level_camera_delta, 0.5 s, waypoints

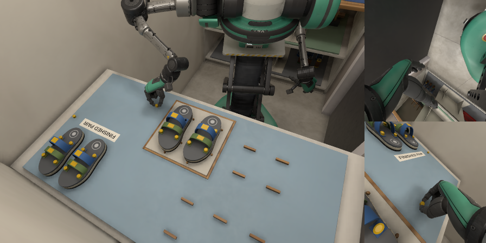R -187 722 612, -6 99 -11, -99 -4 15, 2, tips 15 34 124, 16 59 126, 7 44 68, -10 41 60, -22 40 54. L 545 943 872, -5 61 79, -72 -57 39, 96, tips 15 12 123, 21 -106 124, 4 -106 125, -13 -107 122, -28 -104 102. Base. Camera 1596, -8 81 58, 99 10 0

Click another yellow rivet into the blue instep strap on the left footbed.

R546461467499506499498t500505499i501494498m500500500r500500500l500500500 L500500500 B500500500
